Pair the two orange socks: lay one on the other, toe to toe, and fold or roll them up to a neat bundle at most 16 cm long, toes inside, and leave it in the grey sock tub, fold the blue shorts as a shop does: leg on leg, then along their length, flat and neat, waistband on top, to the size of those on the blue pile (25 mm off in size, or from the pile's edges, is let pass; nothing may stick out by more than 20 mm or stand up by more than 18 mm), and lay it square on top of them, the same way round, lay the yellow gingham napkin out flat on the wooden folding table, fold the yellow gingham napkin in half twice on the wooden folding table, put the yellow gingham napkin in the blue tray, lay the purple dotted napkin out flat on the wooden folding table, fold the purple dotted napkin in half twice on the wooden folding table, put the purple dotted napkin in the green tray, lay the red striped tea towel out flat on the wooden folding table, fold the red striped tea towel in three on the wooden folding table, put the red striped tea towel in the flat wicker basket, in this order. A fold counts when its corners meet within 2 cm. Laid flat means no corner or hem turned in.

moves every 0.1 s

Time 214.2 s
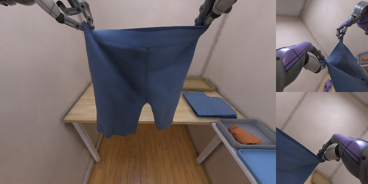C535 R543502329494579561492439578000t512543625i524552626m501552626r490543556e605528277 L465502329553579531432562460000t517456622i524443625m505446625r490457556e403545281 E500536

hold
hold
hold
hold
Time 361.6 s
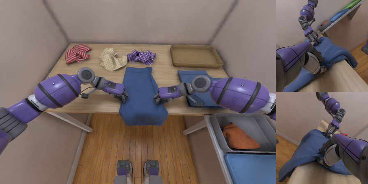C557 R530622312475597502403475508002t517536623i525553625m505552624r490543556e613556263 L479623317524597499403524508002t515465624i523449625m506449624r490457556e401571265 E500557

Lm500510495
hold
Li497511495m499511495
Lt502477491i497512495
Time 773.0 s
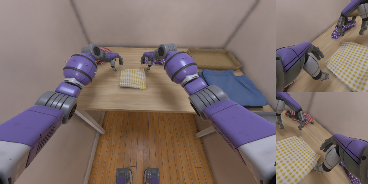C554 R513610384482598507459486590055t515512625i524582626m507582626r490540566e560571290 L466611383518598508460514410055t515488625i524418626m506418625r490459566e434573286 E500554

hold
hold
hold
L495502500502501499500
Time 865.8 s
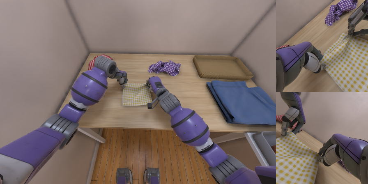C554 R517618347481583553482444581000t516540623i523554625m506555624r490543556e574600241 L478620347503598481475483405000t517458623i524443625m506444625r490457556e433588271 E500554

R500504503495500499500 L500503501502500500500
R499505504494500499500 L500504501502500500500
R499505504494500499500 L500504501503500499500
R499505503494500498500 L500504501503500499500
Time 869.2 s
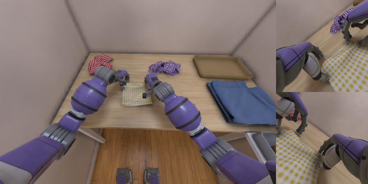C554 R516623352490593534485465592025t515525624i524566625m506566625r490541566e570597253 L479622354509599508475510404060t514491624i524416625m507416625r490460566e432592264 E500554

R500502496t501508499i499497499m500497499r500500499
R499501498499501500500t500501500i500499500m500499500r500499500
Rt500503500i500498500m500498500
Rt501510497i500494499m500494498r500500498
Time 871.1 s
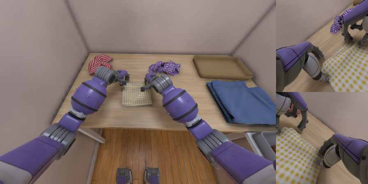C554 R516624351494599515486484598020t515530624i523566626m506565625r490540566e567595260 L479622354509599508475510404060t514491624i524416625m507416625r490460566e432592264 E500554

R499503502491500499500
R500503502491500499500t499495501
R500503501491500499500
R500503501493500499500
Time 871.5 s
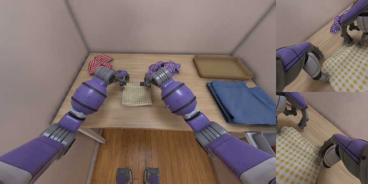C554 R516624352495600503486497599021t515530624i523566626m506565625r490540566e566592266 L480622354509599508475510404060t514491624i524416625m507416625r490460566e432592264 E500554

Rt499495501
Rt500495500
Rt500495500
hold
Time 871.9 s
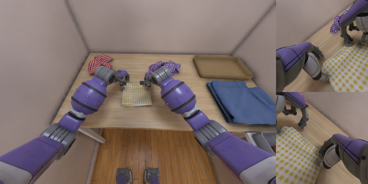C554 R516624352496600501486498599023t515527624i523566626m506565625r490540566e565592267 L479622354509599508475510404060t514491624i524416625m507416625r490460566e432592264 E500554

Rt500495501m500501500
R500501501t500489500i500506499m500507500 L501500500502500499500
R500501502t500483500i500510500m500511500 L501501501503500499500
R499502503t500484500i500509500 L501501501504500499500
R499502504t500489500 L502501500505500499500
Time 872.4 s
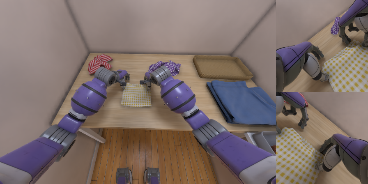C554 R516624353496600501486498599045t515515624i523575625m506575625r490540566e565591268 L480622355510599512475514404060t514491624i524416625m507416625r490460566e432593263 E500554

R499501504 L502501500505500499500
R500501504 L502501501504500498500
R500501503t500499500 L501500501503500499500
R500501502t500501500
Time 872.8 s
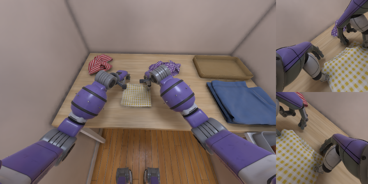C554 R516625354496600501486499599052t515509624i523576625m506576625r490540566e564591269 L481622355512598518475520405060t514491624i524416625m507416625r490460566e432594260 E500554

Rt500503500
Rt500505500
Rt500506500
Rt500507500
Rt500507500
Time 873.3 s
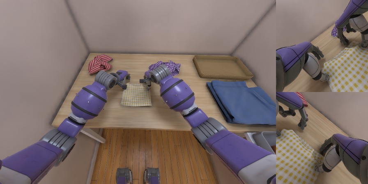C554 R516625354496600501486499599048t515513624i523576625m506576625r490540566e564591269 L481622355512598518475521405060t514491624i524416625m507416625r490460566e432594260 E500554

Rt500506500
Rt500506500 L500501503
L500501506
L500500508
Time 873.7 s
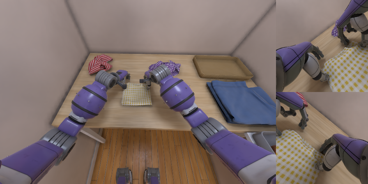C554 R516624354496600501486499599043t515518624i523576625m506576625r490540566e564591269 L481622356512598518475521405060t514491624i524416625m507416625r490460566e432594261 E500554

L500500508
L500500508
Rt500502500 L500501508
L500501508
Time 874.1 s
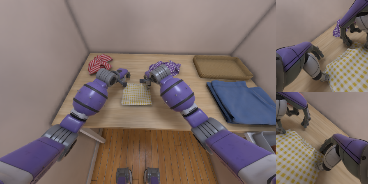C554 R516624354496600501486499599042t515519624i523576625m506576625r490540566e564591269 L481622360512598518475521405060t514491624i524416625m507416625r490460566e433592264 E500554

Rt500501500 L500501508
L500500508
L500500508t501500500
L500500508
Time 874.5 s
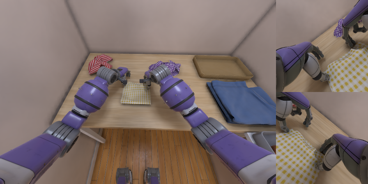C554 R516624354496600501486499599043t515518624i523576625m506576625r490540566e564591269 L481622363512598518475520405060t515491624i524416625m507416625r490460566e434591266 E500554

Rt500500501 L500500508
L500500505
hold
Rt500500499
hold
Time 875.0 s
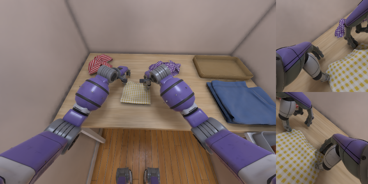C554 R516624354496600501486499599043t515518625i523576625m506576625r490540566e564591269 L481622365512598518475521405061t515491624i524416625m507416625r490460566e435590268 E500554

Rt500499499
hold
R500501500502500499500 L500498500
R500500499504501499500 L500496500
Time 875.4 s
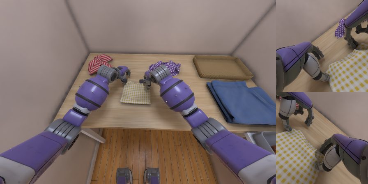C554 R516624354497600502486497599044t515517624i523576625m506576625r490540566e564591269 L481622365512598518475521405060t515491624i524416625m507416625r490460566e435590268 E500554

R500500498507502498500 L499493500
R500499498509503497500 L499491499
R500500498509504497500t499499501 L500490497e494498501
R501500498509504497500 L501491495501501500500
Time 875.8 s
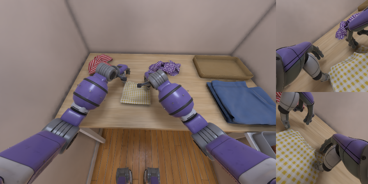C554 R516623354501599514490486599044t515517624i523576625m506576625r490540566e564593265 L480618364512598518475521405060t515491624i524416625m507416625r490460566e433590268 E500554

R501501498508504497500 L501494491501503500500
R501501498508504497500 L501496488501505500500
R500502499507505497500 L502498485501506500500
R501502499507505497500 L502499484501506500500
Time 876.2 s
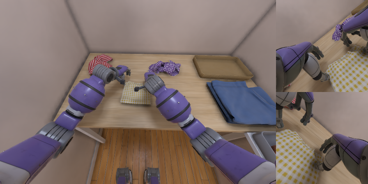C554 R516623354506597524496476597044t515517625i523576625m506576625r490540566e562595262 L481616359513597520468523408060t515491624i524416625m507416625r490460566e430590265 E500554

R501502499507505497500 L502499484501506501500
R501502498507505497500 L502499483501506501500
R501502499507505497500e498503495 L502499482501507500500
R501502499507505497500e501501497 L502499483500507500500
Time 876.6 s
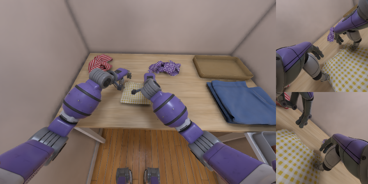C554 R517622353512594532502467595043t514518625i523576625m506576625r490540566e561597259 L482615351514597520459524412060t515491624i524416625m507416625r490460566e425591261 E500554

R501502500506504497500e502500499 L501499486500505500500
R501502500504503498500e502499500 L501500490501504501500
Re502500500 L501500495
Rt501498500
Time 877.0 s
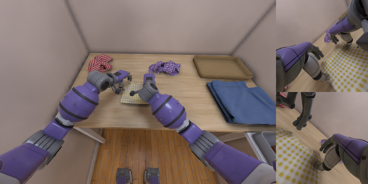C554 R517622353515592536504463593043t514518625i523576625m506576625r490540566e561597259 L483615347514597520455525414060t515491624i524416625m507416625r490460566e422591258 E500554

hold
R500502500501500500500
Rt501497500
hold
Rt501501500i500498500m500498500 L500500500t500498500i500502500m500502500
R500503499t501507500i500492500m500492500 L500501496500501499500t500495500i500508500m500505500
